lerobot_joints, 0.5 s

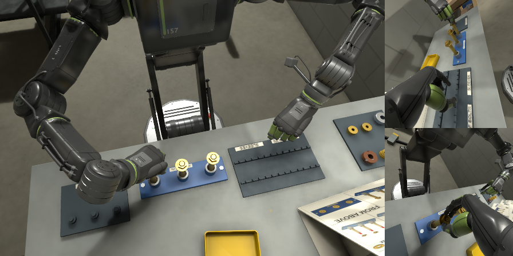R joints 69 40 -60 81 109 -102 -84, 457 -187 141, 0 0 -100, -61 80 0, 19, tips 15 29 125, 24 62 125, 6 64 125, -10 42 56, -22 42 51. L joints 99 68 -108 118 97 -44 -15, 420 204 123, 0 0 -100, -50 87 0, 19, tips 15 -23 124, 15 -71 125, 6 -43 74, -10 -40 65, -21 -39 60. Torso joints 439. Base. Camera 693 -129 786, -46 12 -88, 23 97 1
{"right_j1.pos": 69.2, "right_j2.pos": 39.7, "right_j3.pos": -59.6, "right_j4.pos": 80.7, "right_j5.pos": 109.1, "right_j6.pos": -101.9, "right_j7.pos": -84.3, "right_grip.pos": 20, "right_thumb_x.pos": 15.5, "right_thumb_y.pos": 29.2, "right_thumb_z.pos": 124.5, "right_index_x.pos": 23.5, "right_index_y.pos": 62.2, "right_index_z.pos": 125.0, "right_middle_x.pos": 6.2, "right_middle_y.pos": 63.7, "right_middle_z.pos": 125.0, "right_ring_x.pos": -10.3, "right_ring_y.pos": 41.8, "right_ring_z.pos": 56.2, "right_little_x.pos": -21.8, "right_little_y.pos": 42.1, "right_little_z.pos": 51.0, "left_j1.pos": 98.5, "left_j2.pos": 68.2, "left_j3.pos": -107.7, "left_j4.pos": 117.9, "left_j5.pos": 97.2, "left_j6.pos": -43.7, "left_j7.pos": -15.2, "left_grip.pos": 19, "left_thumb_x.pos": 15.0, "left_thumb_y.pos": -23.3, "left_thumb_z.pos": 124.1, "left_index_x.pos": 15.4, "left_index_y.pos": -70.6, "left_index_z.pos": 125.0, "left_middle_x.pos": 6.1, "left_middle_y.pos": -43.4, "left_middle_z.pos": 73.7, "left_ring_x.pos": -9.6, "left_ring_y.pos": -40.5, "left_ring_z.pos": 65.5, "left_little_x.pos": -21.1, "left_little_y.pos": -38.8, "left_little_z.pos": 59.6, "t1.pos": 439.4, "forward.pos": 0.0, "left.pos": 0.0, "turn_left.pos": 0.0}

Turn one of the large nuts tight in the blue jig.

{"right_j1.pos": 61.0, "right_j2.pos": 54.8, "right_j3.pos": -55.9, "right_j4.pos": 103.4, "right_j5.pos": 96.1, "right_j6.pos": -72.0, "right_j7.pos": -34.0, "right_grip.pos": 1, "right_thumb_x.pos": 16.5, "right_thumb_y.pos": 42.2, "right_thumb_z.pos": 121.6, "right_index_x.pos": 22.7, "right_index_y.pos": 57.8, "right_index_z.pos": 123.7, "right_middle_x.pos": 6.2, "right_middle_y.pos": 57.8, "right_middle_z.pos": 123.2, "right_ring_x.pos": -9.8, "right_ring_y.pos": 43.3, "right_ring_z.pos": 55.6, "right_little_x.pos": -21.1, "right_little_y.pos": 41.3, "right_little_z.pos": 51.6, "left_j1.pos": 98.3, "left_j2.pos": 68.1, "left_j3.pos": -107.8, "left_j4.pos": 117.7, "left_j5.pos": 97.2, "left_j6.pos": -43.5, "left_j7.pos": -15.3, "left_grip.pos": 20, "left_thumb_x.pos": 15.2, "left_thumb_y.pos": -23.3, "left_thumb_z.pos": 124.1, "left_index_x.pos": 14.9, "left_index_y.pos": -70.8, "left_index_z.pos": 124.9, "left_middle_x.pos": 6.0, "left_middle_y.pos": -43.6, "left_middle_z.pos": 74.0, "left_ring_x.pos": -9.7, "left_ring_y.pos": -40.4, "left_ring_z.pos": 65.2, "left_little_x.pos": -20.8, "left_little_y.pos": -38.8, "left_little_z.pos": 59.6, "t1.pos": 440.6, "forward.pos": 0.0, "left.pos": 0.0, "turn_left.pos": 0.0}
